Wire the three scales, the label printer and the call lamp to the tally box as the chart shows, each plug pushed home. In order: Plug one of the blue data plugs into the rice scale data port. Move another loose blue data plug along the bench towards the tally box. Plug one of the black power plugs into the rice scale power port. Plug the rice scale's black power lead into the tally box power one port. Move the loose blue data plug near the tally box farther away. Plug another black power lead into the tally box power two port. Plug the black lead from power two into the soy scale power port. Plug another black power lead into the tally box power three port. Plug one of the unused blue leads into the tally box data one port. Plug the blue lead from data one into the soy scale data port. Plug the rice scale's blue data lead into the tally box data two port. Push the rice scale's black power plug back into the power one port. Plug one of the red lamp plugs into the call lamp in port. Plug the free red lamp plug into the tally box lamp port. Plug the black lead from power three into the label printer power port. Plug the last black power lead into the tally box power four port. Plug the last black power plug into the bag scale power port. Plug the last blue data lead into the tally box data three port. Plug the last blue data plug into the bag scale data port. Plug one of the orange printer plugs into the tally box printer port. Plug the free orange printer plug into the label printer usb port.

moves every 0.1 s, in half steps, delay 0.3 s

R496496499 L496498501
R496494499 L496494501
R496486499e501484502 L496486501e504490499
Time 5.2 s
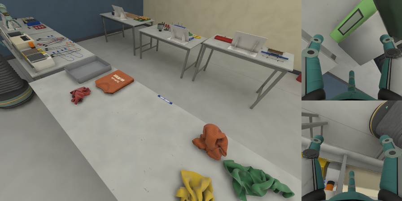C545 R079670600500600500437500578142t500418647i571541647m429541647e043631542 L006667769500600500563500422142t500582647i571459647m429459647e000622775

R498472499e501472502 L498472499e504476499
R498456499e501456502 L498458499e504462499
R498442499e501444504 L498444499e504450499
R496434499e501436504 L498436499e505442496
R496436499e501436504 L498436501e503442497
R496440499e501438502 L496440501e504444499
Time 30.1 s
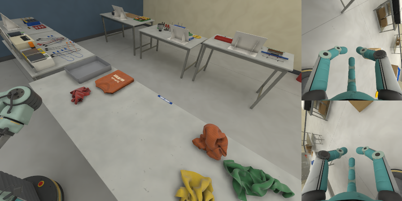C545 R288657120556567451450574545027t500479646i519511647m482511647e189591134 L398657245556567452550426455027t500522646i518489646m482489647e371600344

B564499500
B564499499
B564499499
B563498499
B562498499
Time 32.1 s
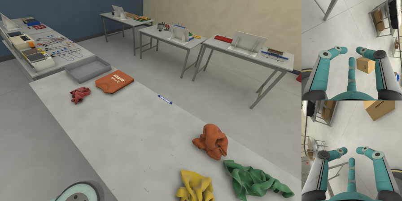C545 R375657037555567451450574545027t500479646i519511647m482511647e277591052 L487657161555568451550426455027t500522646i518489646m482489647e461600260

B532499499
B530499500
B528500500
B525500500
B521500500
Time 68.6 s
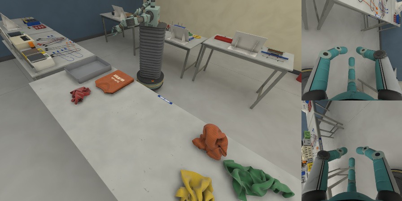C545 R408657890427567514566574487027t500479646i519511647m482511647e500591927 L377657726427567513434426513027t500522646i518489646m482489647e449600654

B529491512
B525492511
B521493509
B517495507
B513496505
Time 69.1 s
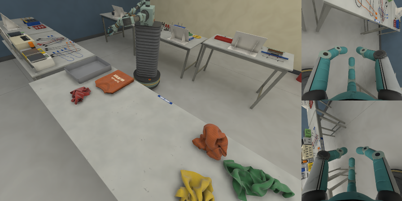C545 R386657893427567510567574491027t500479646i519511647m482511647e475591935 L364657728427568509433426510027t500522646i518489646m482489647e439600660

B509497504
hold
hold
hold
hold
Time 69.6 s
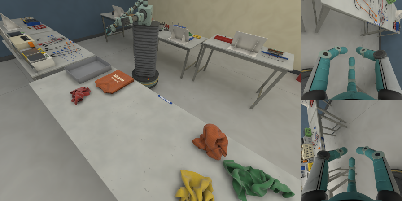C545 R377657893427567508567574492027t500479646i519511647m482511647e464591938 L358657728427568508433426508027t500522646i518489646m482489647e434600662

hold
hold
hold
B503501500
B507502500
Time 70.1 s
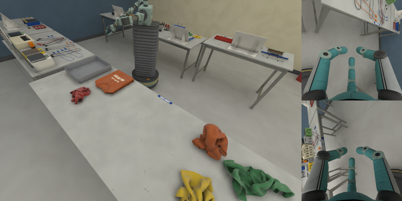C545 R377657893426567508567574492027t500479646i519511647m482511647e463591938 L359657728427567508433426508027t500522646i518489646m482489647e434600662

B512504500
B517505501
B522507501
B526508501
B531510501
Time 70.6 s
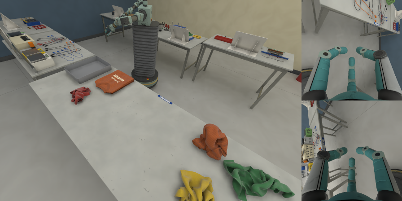C545 R374657893426567508567574492027t500479646i519511647m482511647e460591938 L356656727426567508433426508027t500522646i518489646m482489647e431600662

B535511501
B539513501
B543514501
B546515502
B549515502
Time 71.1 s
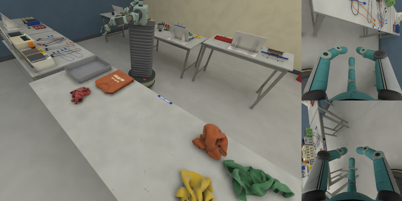C545 R357657889426567508567574492027t500479646i519511647m482511647e445591935 L340657723427567508433426508027t500522646i518489646m482489647e417600659

B552516502
B555517501
B557518501
B559519502
B561520502
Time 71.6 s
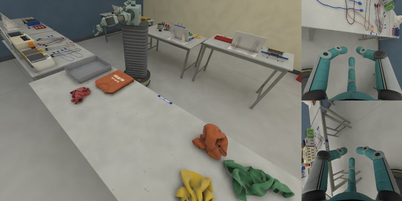C545 R331657883426567507567574493027t500479646i519511647m482511647e419591930 L314657717427567507433426507027t500522646i518489646m482489647e393600653

B562520502
B562520502
B562519502
B562519502
B562519502
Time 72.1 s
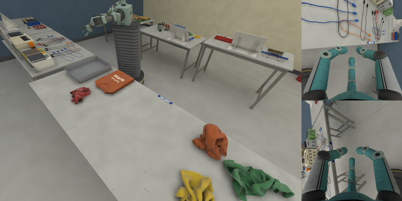C545 R298657876426567507567574493027t500479646i519511647m482511647e387591923 L282657710427568507433426507027t500522646i518489646m482489647e362600646

B561520502
B559519502
B557519502
B556518501
B554517501
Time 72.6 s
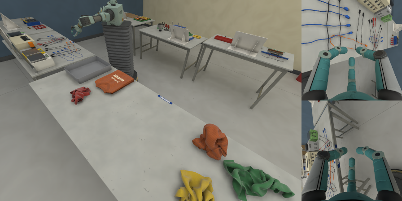C545 R264657868426567506567574494027t500479646i519511647m482511647e353591916 L250657702426568506433426507027t500522646i518489646m482489647e330600639

B551516502
B547515502
B544514501
B540513501
B537512501
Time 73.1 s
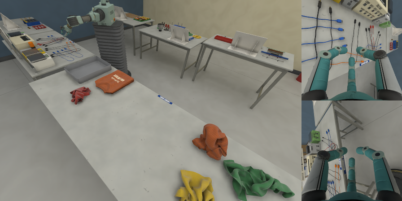C545 R235657861426567506567574494027t500479646i519511647m482511647e323591909 L221657694426568506433426506027t500522646i518489646m482489647e302600632

B533510501
B528509501
B523507501
B519506500
B514504500
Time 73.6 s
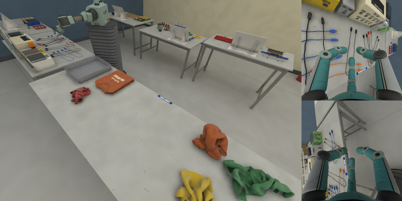C545 R215657855426567506567574494027t500479646i519511647m482511647e301591904 L202657689426568506433426506027t500522646i518489646m482489647e281600627

B509503500
hold
hold
hold
L511514501500506500500
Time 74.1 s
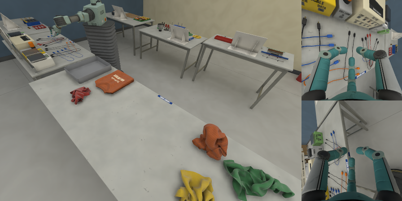C545 R206657854426567506567574494027t500479646i519511647m482511647e292591902 L194657687426568505433426506027t500522646i518489646m482489647e272600625

L515534500499512498500
L523560500499518498500
L531578500499524498500
L540598502499530496500
L544610501499536496500
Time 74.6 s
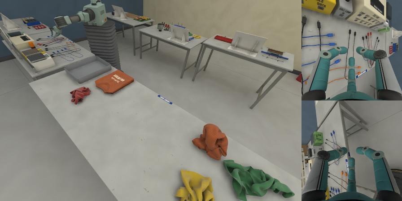C545 R207657854426567506567574494027t500479646i519511647m482511647e291591902 L195660688427568508433427508027t500522646i518489646m482489647e273601624

L544616502499538496500
L542616501499538496500
L540606502499536496500
L535594501499530498500
L529572500499524498500
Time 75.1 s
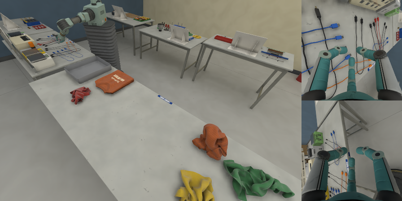C545 R207657854426567506567574494027t500479646i519511647m482511647e291591902 L202680688432570522434428523027t500522646i518489646m482489647e278608622

L521554501499518498500
L513530501
hold
hold
hold
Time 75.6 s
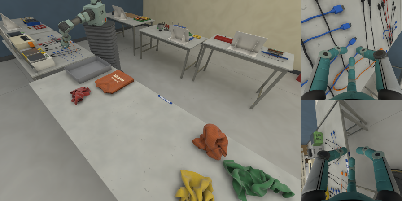C545 R207657854426567506567574494027t500479646i519511647m482511647e291591902 L208697689438571534438429535027t500522646i518489646m482489647e278613622

hold
L486506510
L472514518502498499500
L455526525502496501500
L450534528
L448538529500496500500
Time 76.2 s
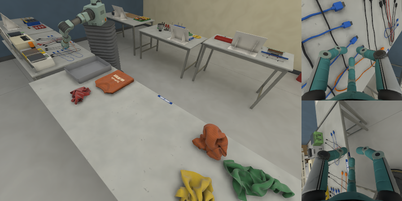C545 R207657854426567506567574494027t500479646i519511647m482511647e291591902 L208698689439571535439430536027t500522646i518489646m482489647e278614623

L452542530500496500500e438532540
L463538523
L476534517
L488520509
hold
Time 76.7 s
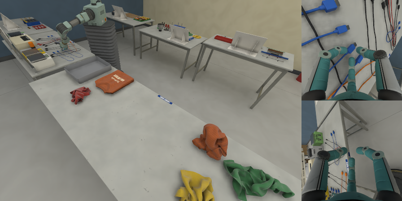C545 R207657854426567506567574494027t500479646i519511647m482511647e291591902 L197706695438571534438429534027t500522646i518489646m482489647e267619629

hold
Li502497502m498496501
L502506499t500495500i498499501m503499501
hold
Li497499501m503499501
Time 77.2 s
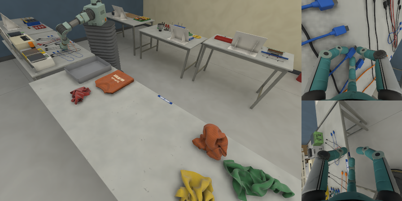C545 R207657854426567506567574494027t500479646i519511647m482511647e291591902 L195709696437570533438429534023t500522646i517492645m483493645e263622632

Lt500495500i501496501m499497501
hold
Lt500495500
Lt500495500
Lt500495500
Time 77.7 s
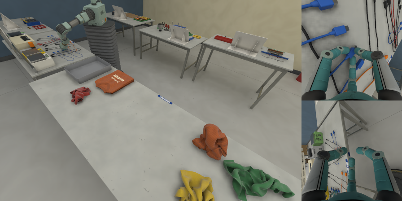C545 R207657854426567506567574494027t500479646i519511647m482511647e291591902 L195709697438571533438429534016t500515646i516494645m485494646e263622632

Lt500499500i500497501m500497501
Lt500494496i492502497m508502497
Lt500488492i484506492m516507491
Lt500484491i479509489m521509488
L504496499t500487492
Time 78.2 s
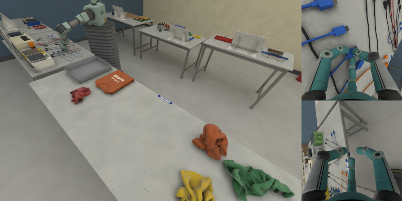C545 R207657854426567506567574494027t500479646i519511647m482511647e291591902 L195709697437570534438429534014t500511647i516494645m485494645e263622632

L506484498i481508489
L507470496t500488493
L509454495t500491495i480507488m520508488
L509446495t500492496
L511446495
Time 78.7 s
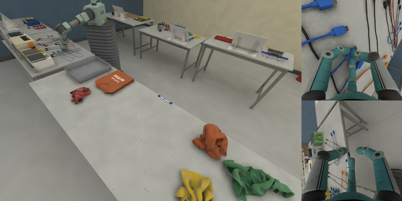C545 R207657854426567506567574494027t500479646i519511647m482511647e291591902 L195708697438571534438429534007t500506643i514495645m487495645e263622632

L509456495
L508472498
hold
Lt500493496i479507487m521507487
hold
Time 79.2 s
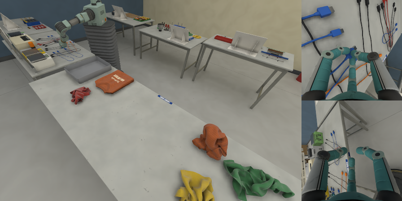C545 R207657854426567506567574494027t500479646i519511647m482511647e291591902 L196699696438571533438429534007t500505643i514495645m487495645e265616629

hold
L506488486501490502500
L512478470501478502500
L524474442501460504500
L532476421502448506500t500494497i478506487m522507487
L542482402500436506500
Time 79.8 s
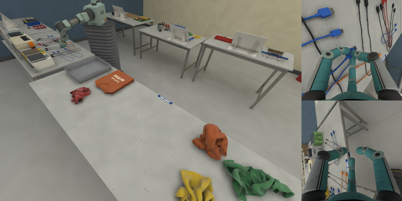C545 R207657854426567506567574494027t500479646i519511647m482511647e291591902 L197698695437571532437429532007t500505643i514495645m487495645e266615629

L545488392500430508500
L544494388498426507500
L544498387498424507500t500495497m523506486
L541502385496424507500
L543504385496422507500i477506486
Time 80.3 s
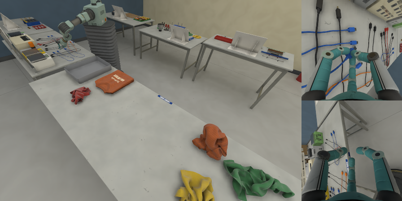C545 R207657854426567506567574494027t500479646i519511647m482511647e291591902 L203694677427568506432427506007t500505643i514495645m487495645e276616624

L539504384495422505500e497508503
L535504385495422505500t500495498i477505486e487506506
L527506385495422504500t500496498i477505487
L517510386495426504500m523505486
L502516392494440502500
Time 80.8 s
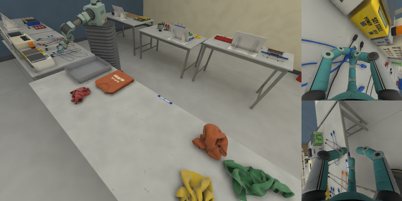C545 R207657854426567506567574494027t500479646i519511647m482511647e291591902 L211695653432565467441424474007t500505643i514495645m487495645e281617622

L488520404496460501500
L480518425498478501500
L477512446t500497499
L483504469
L490500486
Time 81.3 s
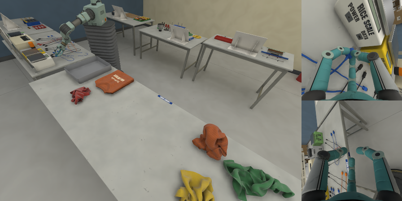C545 R207657854426567506567574494027t500479646i519511647m482511647e291591902 L212698631450562440457422455007t500505644i514494645m487495645e278619623

Lm524505486
hold
Lt500498499i477504486
hold
L499498498499500502500t500494497i471508480m529508480
L497500497497502505500t500493496i470509479m530509478
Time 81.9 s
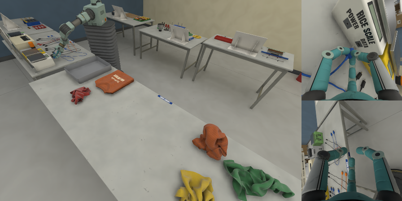C545 R207657854426567506567574494027t500479646i519511647m482511647e291591902 L209700626452562439459422453007t500505644i514494645m487495645e278619624

L495500495496504507500
L493502496496504509500t500494497m530508479
L490500494t500495497i471508480m529507480
L492500494497502505500
L492498492
